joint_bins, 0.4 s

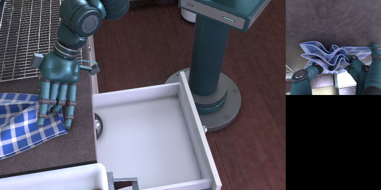R joints -2 61 41 16 42 -75, 932 -38 460, 56 -18 -81, 42 90 9, 29, tips 0 -23 142, 35 86 141, 12 26 145, -12 23 145, -35 81 144. Camera 1185 483 1102, -50 -39 -77, -59 81 -3

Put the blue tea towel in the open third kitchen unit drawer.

129 125 134 123 123 133 98 128 121 129 128 138 120 128 133 129 128 132 129 128 139 120
